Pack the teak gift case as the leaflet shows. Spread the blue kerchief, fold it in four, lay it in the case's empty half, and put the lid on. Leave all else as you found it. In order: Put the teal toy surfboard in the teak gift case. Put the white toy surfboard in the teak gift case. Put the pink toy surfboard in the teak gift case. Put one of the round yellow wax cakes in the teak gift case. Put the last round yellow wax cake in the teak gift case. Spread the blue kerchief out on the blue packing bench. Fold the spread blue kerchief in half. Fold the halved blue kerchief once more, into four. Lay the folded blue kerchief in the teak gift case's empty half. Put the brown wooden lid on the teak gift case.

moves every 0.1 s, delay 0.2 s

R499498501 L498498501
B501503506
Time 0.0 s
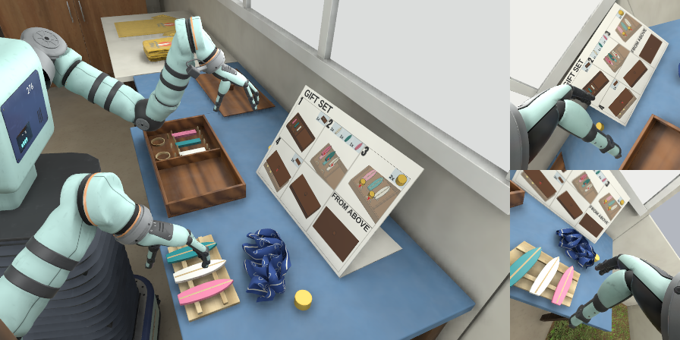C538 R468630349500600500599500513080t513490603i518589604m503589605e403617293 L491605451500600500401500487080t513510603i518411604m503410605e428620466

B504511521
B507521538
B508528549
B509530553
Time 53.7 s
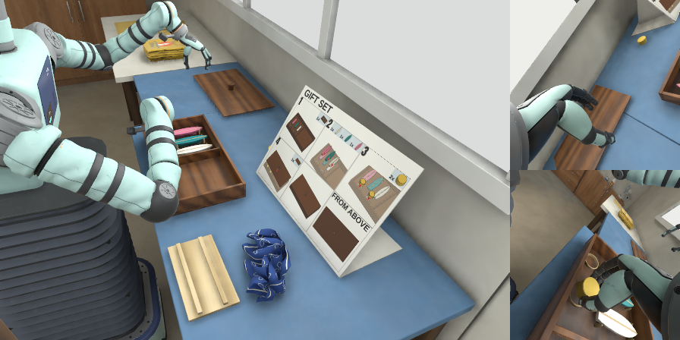C538 R429658479500600500478500597030t513516604i517559605m504558606e450630386 L449622560500600500400500494056t513495605i518426605m503426605e363615559

R499502499t501500500i500499500m500499500
Rt500499500i500501500m500501500
Rt500499500i500502500m500502500
Rt500498500i500503500m500503500
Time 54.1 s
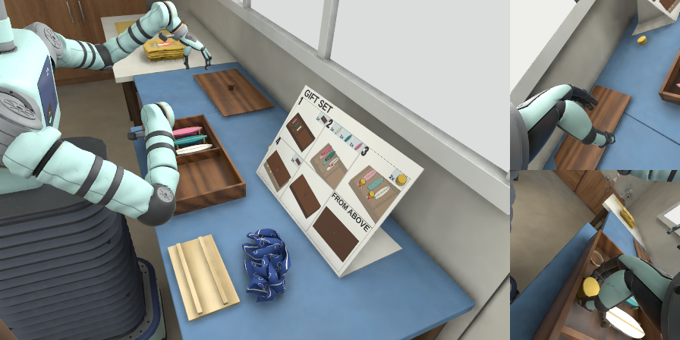C538 R429661479500600500478500597032t513515605i518560605m503558606e449631386 L449622560500600500400500494056t513495605i518426605m503426605e363615559

Rt500497500i500503500m500503500
Rt500494500i500507500m500509500
Rt500496500
Rt500498500
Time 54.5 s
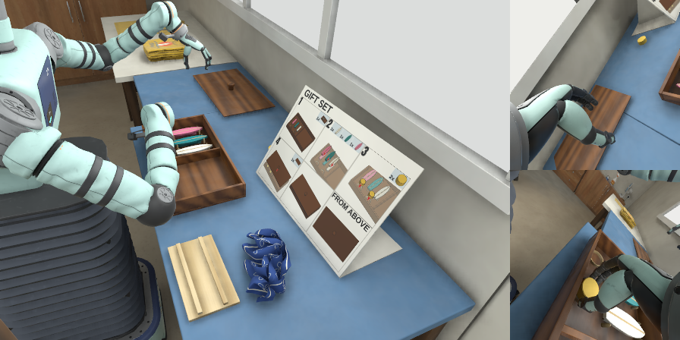C538 R429661479500600500478500597040t513511605i518564605m503563606e449631386 L449622560500600500400500494056t513495605i518426605m503426605e363615559

hold
hold
Rt500501500
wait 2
R500487499 L505500492500501500500
R500475499 L512502484
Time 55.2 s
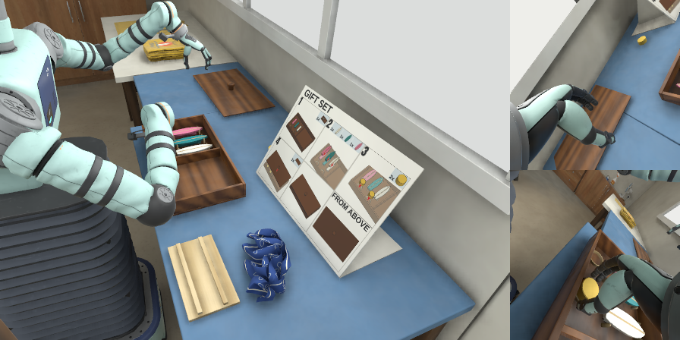C538 R429661479500600500478500597046t513510605i518569605m503569606e449631386 L449622560500600500400500494056t513495605i518426605m503426605e363615559

R501468498 L518504476500502500500e521507491
R503464496 L523505469500503500500e526509488
R512466490500499500500 L526505466500503499500e527507487
R523473483500498500500 L526506465500503499500e528507486
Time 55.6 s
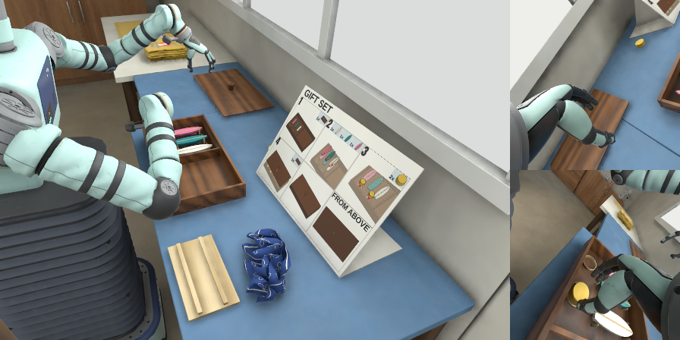C538 R430648478500600500478500598046t513510605i518569605m503569606e454624388 L457625551499600499400499497056t513495605i518426605m503426605e372617555

R533483476500497500500 L526506465500503500500e528506484
R539493472500497500500t500502500i500498500m500497500e504494470 L527506465500503500500e528505482
R541497470500497500500t500504500i500497500m500498499e501496470 L527506465500503499500e528505480
R542499470500497500500t500502500i500498500m500498499e501495473 L526506465500503499500
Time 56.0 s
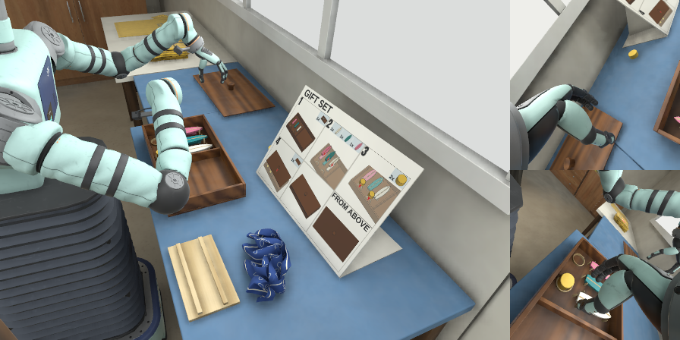C538 R442641471500600500475500597046t513510605i518569605m503569606e458617378 L468628538499600500400499501056t513495605i518426605m503426605e384620549

R542499470500496500500t500504500i500498500m500498500e500493476 L526506466501503499500
R541498471499496500500t499500500i500499500m500499500e500492479 L526507467500503499500
R541498471499497500500i501500500 L527508467500503499500
R542499470500497500500t500501500i500498500m500498500 L528510468
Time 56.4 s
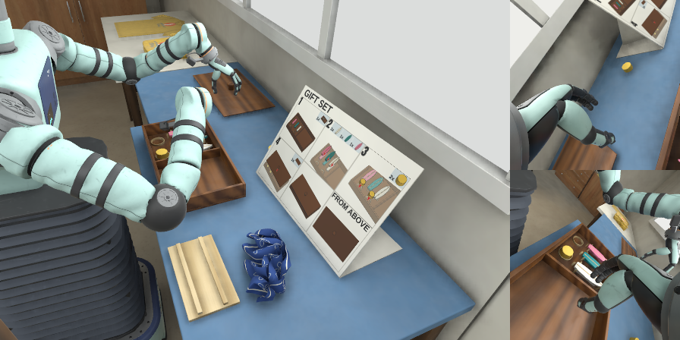C538 R461641458500600500469500595039t513514605i518566605m503566605e459615366 L481631523499600500400499506056t513495605i518426605m503426605e396621540

R542498470500497499500t500504500i500497500m500499500 L529511470500502499500
R541498471499497499500t500502500i500498500m500498500 L529513472
R541498471499497500500t500501500i500499500m500499500 L530514473500501499500
R541498471500497500500t500505499i500496499m500497499 L530514474500501499500
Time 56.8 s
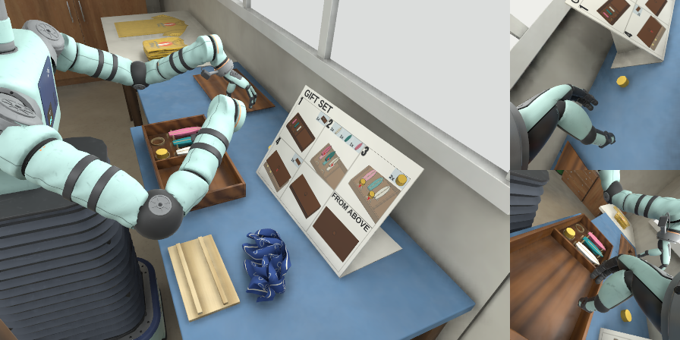C538 R482640443499600500464500593035t513516605i518563605m503564605e459611360 L496638508499600500400499510056t513495605i518426605m503426605e407619529

R540498472500497499500t500500499i500499500m500499500 L530515475
R540498472499497499500t500504500i500497500m500499500 L530515475500501499500
R539498473499497499500t500500501i500499501m500499501 L528514477
R536498475499497499500t500502500i500499500m500499500 L525513480
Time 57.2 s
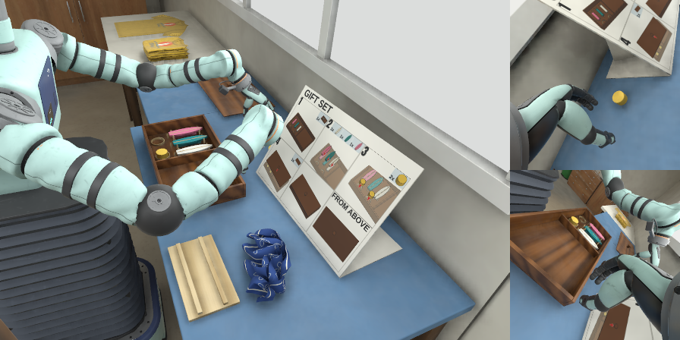C538 R501640431499600500459499591032t513518604i518562605m503563605e461606361 L510645497499600500401499511056t513495605i518426605m503426605e417614516

R527498481499498499500t500507499i500495499m500497500 L518509485500501498500
R517498488499499499500t500499500i500500499m500499500 L511505491
R507497495i500501500 L504501497
L499499500
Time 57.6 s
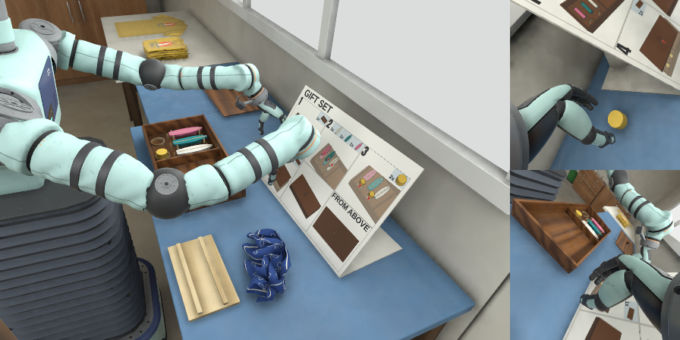C538 R514640422499600501456499590025t513522604i518558605m503561605e464601367 L519650490499600500401499512056t513495605i518426605m503426605e424606504

hold
hold
hold
hold
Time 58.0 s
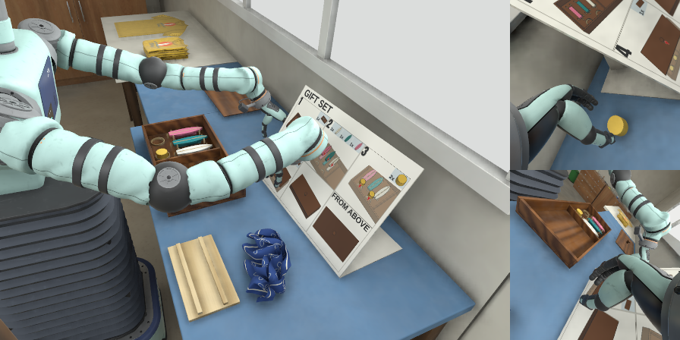C538 R515640421499600500456500590030t513518605i518560605m503561605e464601367 L520650489500600500401500512056t513495605i518426605m503426605e424605503

R498498502 L496498501
L495497501
hold
hold
hold
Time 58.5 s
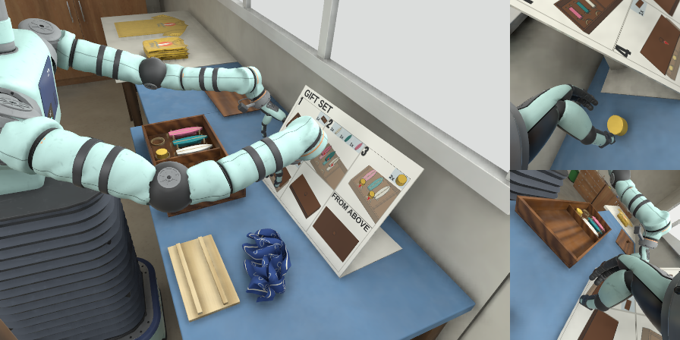C538 R515640422500600500456500590030t513518605i518560605m503561605e464601368 L520650490500600500401500512056t513495605i518426605m503426605e424606504

L497508500
L497518500
L498520501500499501500
L498518500
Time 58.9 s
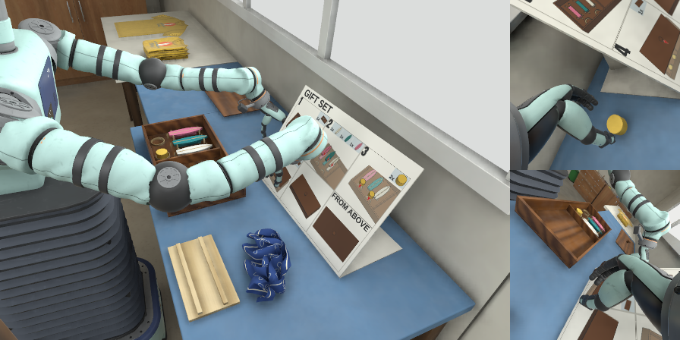C538 R515640422500600500456500590030t513518605i518560605m503561605e464601368 L520653490500600500401500512056t513495605i518426605m503426605e424607503

L497515500
L496511500
R498498501 L496505501
hold
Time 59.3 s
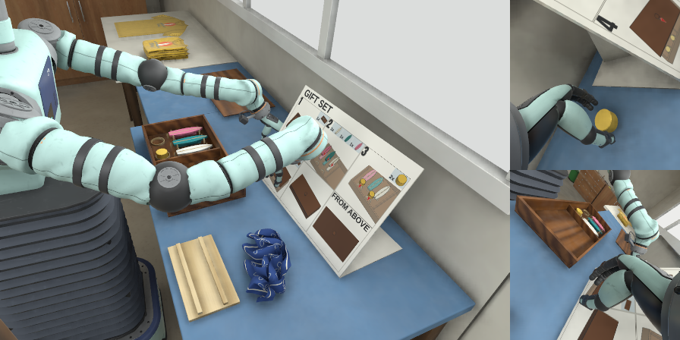C538 R515640422500600500456500590030t513518605i518560605m503561605e464601368 L520662489499600500401499511056t513495605i518426605m503426605e425605498

hold
Lt500497500i500503500m500503500
Lt500495500i500505500m500505500
Li500505500m500505500
Lt500496500i500505500m500505500
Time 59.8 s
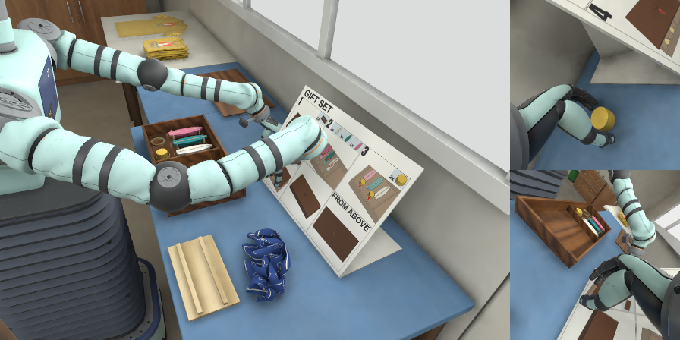C538 R515640422500600500456500590030t513518605i518560605m503561605e464601368 L520663490499600500401499511053t513494605i518428605m503428605e425604497

Lt500496500i500505500m500505500
Lt500496500i500505500m500505500
Lt500496500i500505500m500505500
Lt500496500i500505500m500505500
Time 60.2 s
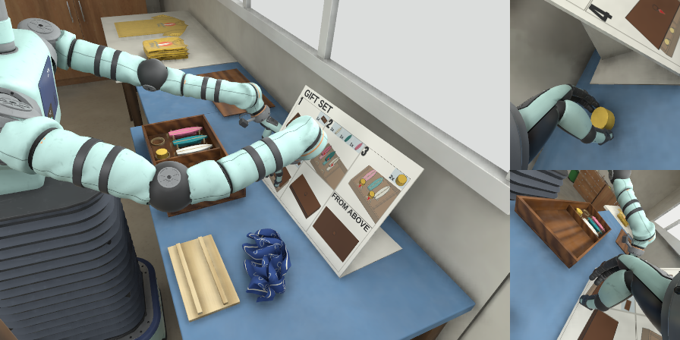C538 R515640422500600500456500590030t513518605i518560605m503561605e464601368 L520663490499600500401499511042t513488605i518434605m503434605e425604497

Lt500496500i500505500m500505500
Lt500496500i500505500m500505500
Lt500501500i500499500m500505500
Li500499500m500505500
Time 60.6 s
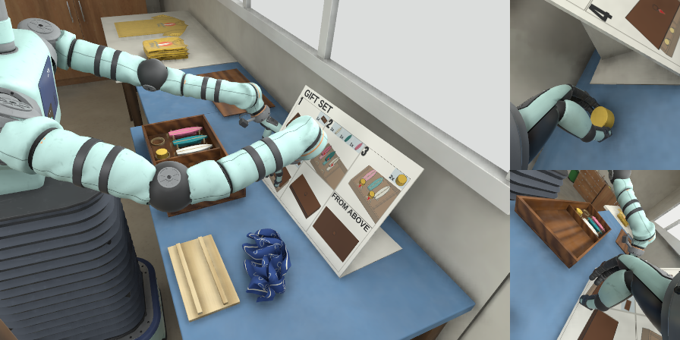C538 R515640422500600500456500590030t513518605i518560605m503561605e464601368 L520663490499600500401499511033t513485605i518439605m503440605e425604497

Lt500496499i500503499m500500499
Lt500490498i500506499m500500499
hold
Lt500492499m500502499
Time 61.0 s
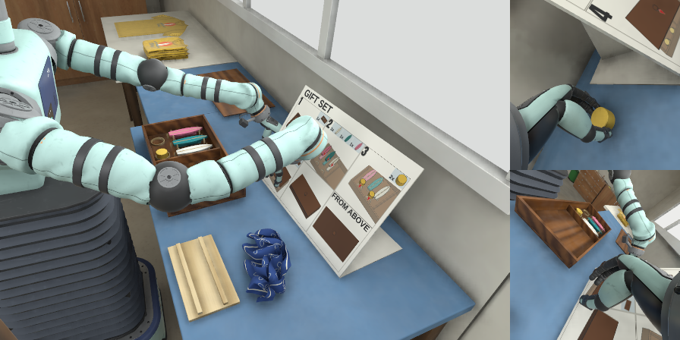C538 R515640422500600500456500590030t513518605i518560605m503561605e464601368 L520663490499600500401499511031t513485604i518440605m503442605e425604497

Li499506499
L495497500
Lt501492499
hold
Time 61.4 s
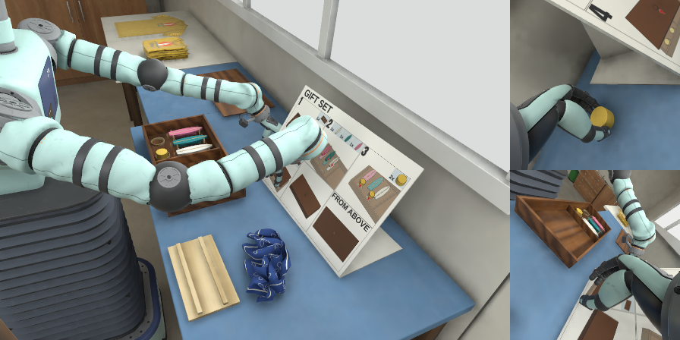C538 R515640422500600500456500590030t513518605i518560605m503561605e464601368 L520663489499600500401499511030t513484604i518440605m503442605e425605498

L496498500
hold
hold
L495485500
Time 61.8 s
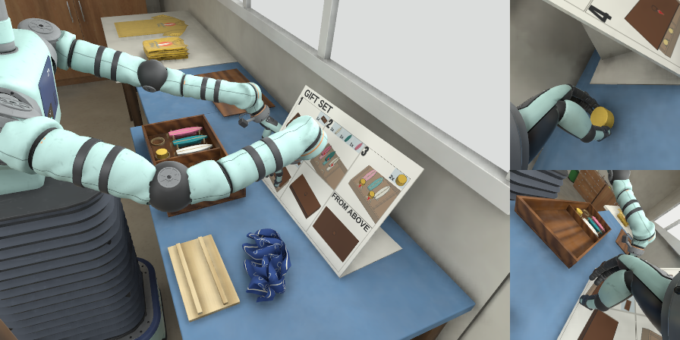C538 R515640422500600500456500590030t513518605i518560605m503561605e464601368 L520663489499600500401499511030t513484604i517440605m503442605e425605498

L494472501
L494464502
L492460502499501500500t501490499i500507499m500503500
L484463501499503500500t501489498
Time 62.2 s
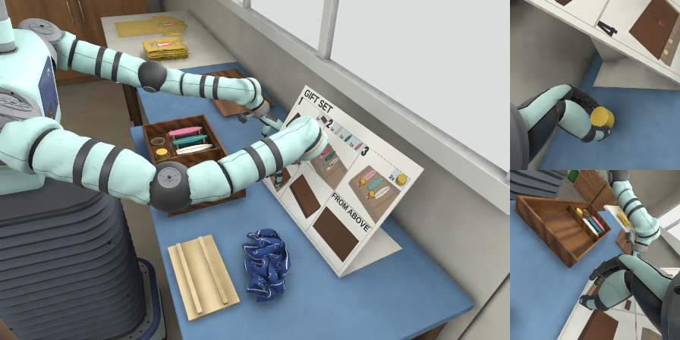C538 R515640422499600500456500590030t513518605i518560605m503561605e464601368 L519656489499600500401499511030t513484604i517440605m503442605e423608504

L474470502500506500500i500508498
L461481505500511500500e480522530
L450491507500515500500m501504499e472527534
L445497508499516501500
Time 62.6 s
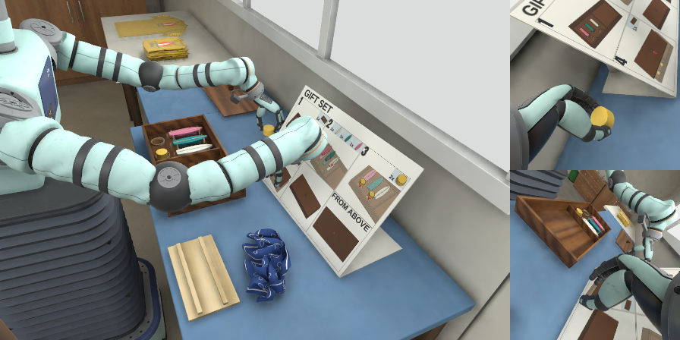C538 R515640422499600500456500590030t513518605i518560605m503561605e464601368 L511641490501600500402500518030t513483604i518440605m503442605e416615515

L445499507499516502500
L446499506500517501500
L446499506500517501500
L445499506499516502500
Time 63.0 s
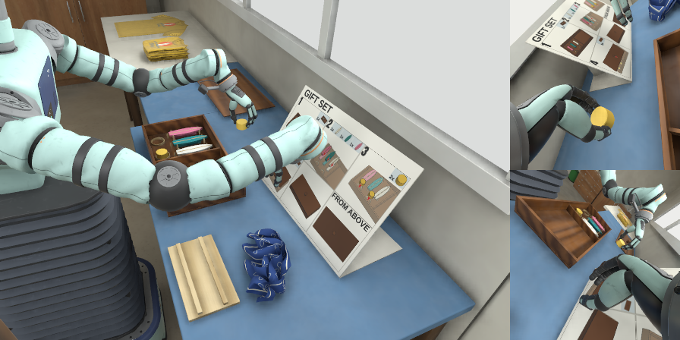C538 R515640422499600500456500590030t513518605i518560605m503561605e464601368 L485640493502600501410501544030t513484604i518441605m504442605e401626529

L445498507499516502500
L446498507499516502500e467506522
L446499506499516502500e466504520
L446499506500517501500e464501520
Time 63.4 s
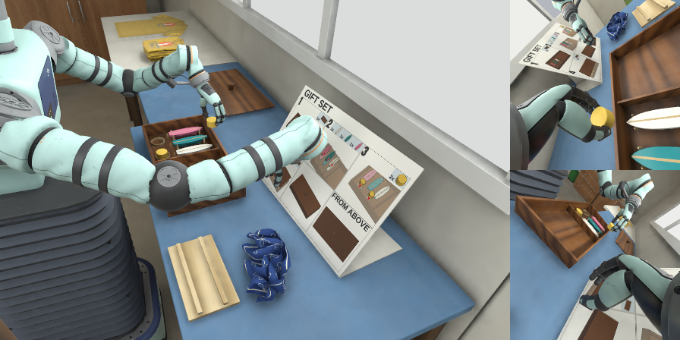C538 R515640422499600500456500590030t513518605i518560605m503561605e464601368 L464640495502600500421501562030t513484604i518441605m504442605e385630540

L446499506500517501500e463499518
L449503506499515502500e463500515
L453507505499513502500e463502510
L459514504500508501500e462506503
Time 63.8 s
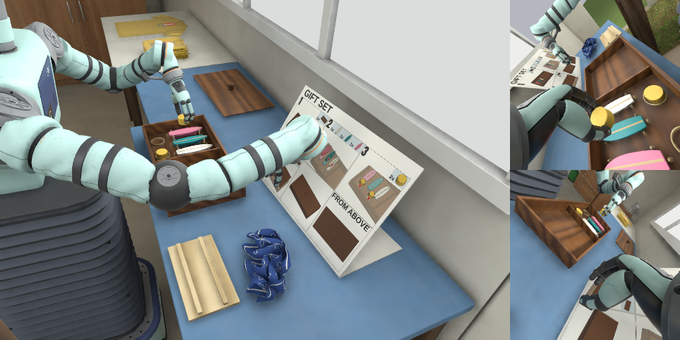C538 R515640422499600500456500590030t513518605i518560605m503561605e464601368 L440640498502600500438501579030t513484604i518441605m504442605e368631547

L465519503e462510497
L474519503e469510494
L482514502e478507494
L490507500
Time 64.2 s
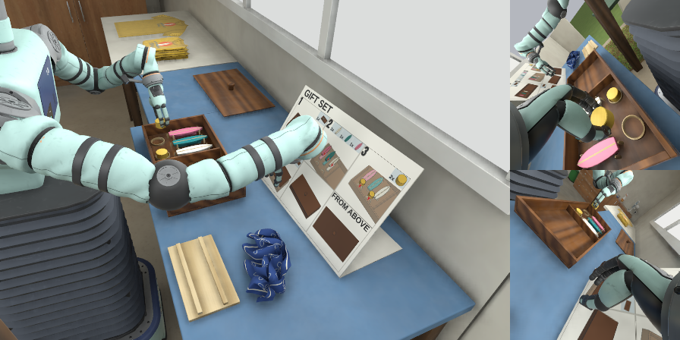C538 R515640422499600500456500590030t513518605i518560605m503561605e464601368 L423647499501600500446501584030t513484604i518441605m504442605e351635546

L497502500500500501500
hold
hold
hold
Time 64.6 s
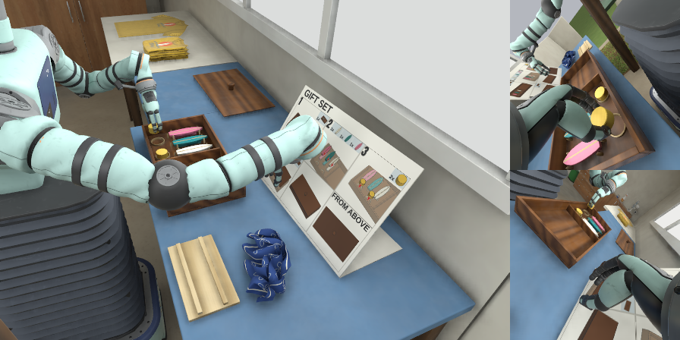C538 R515640422500600500456500590030t513518605i518560605m503561605e464601368 L420651500500600500446500584030t513484604i518441605m504442605e348636545

hold
hold
L501499499
L502500499
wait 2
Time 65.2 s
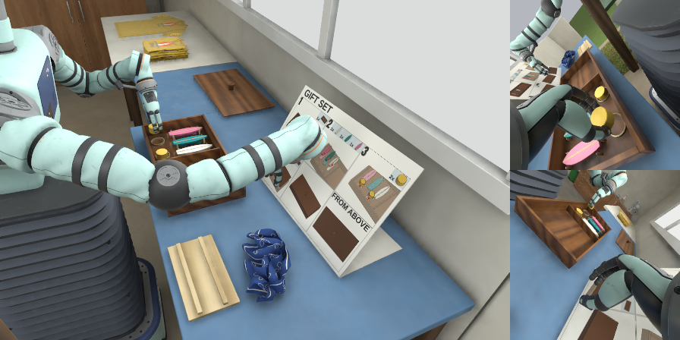C538 R515640422500600500456500590030t513518605i518560605m503561605e464601368 L421651500500600500446500584030t513484604i518441605m504442605e348636545

hold
L499507499
L499515498
L499516498
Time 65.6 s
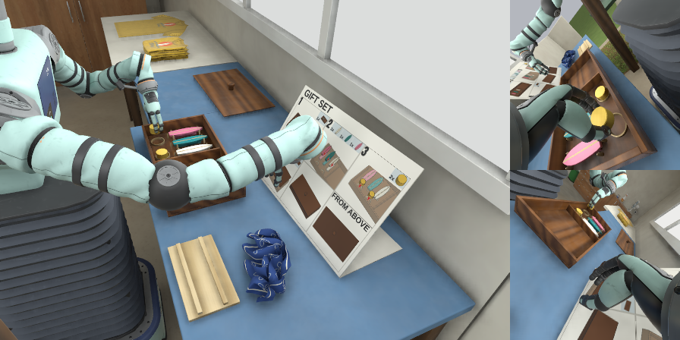C538 R515640422500600500456500590030t513518605i518560605m503561605e464601368 L421652499500600500446500584030t513484604i518441605m504442605e348637544

L499513499
L499511499e497509490
L499510500t501492499i500505499m500503499
L500506500t500497500i500502500m500501500
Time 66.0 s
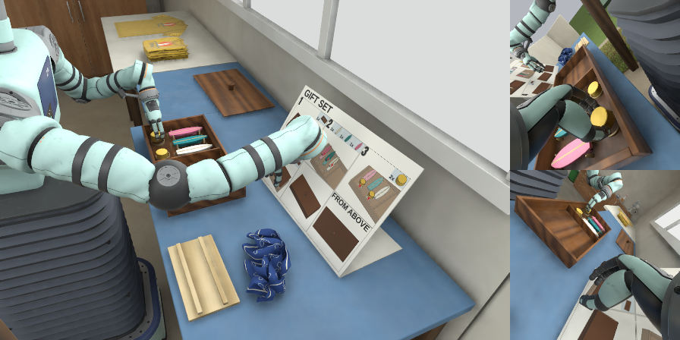C538 R515640422500600500456500590030t513518605i518560605m503561605e464601368 L421660499500600500446500584030t513484604i518441605m504442605e345640540

Lt500501500i500499500m500499500
Lt500501500i500499500m500498500
Lt500502500i500498500m500498500
Lt500502500i500498500m500497500
Lt500505500i500494500m500493500
